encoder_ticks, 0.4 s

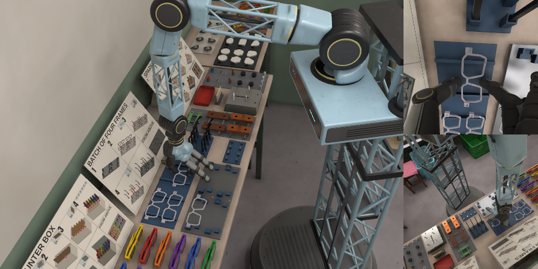R joints 16 75 2 104 -58 2 -115, 585 -140 32, 0 0 -100, -92 38 0, 37, tips 0 -32 176, 30 124 157, 0 29 178, -30 124 157. Torso joints 859. Camera 532 1026 1390, -3 -71 -71, -99 11 -7
2234,2898,2066,3235,1389,2072,735,37,0,-32,176,30,124,157,0,29,178,-30,124,157,859

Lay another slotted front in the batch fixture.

2232,2902,2064,3231,1389,2070,736,37,0,-32,176,30,125,158,0,28,178,-30,125,158,859
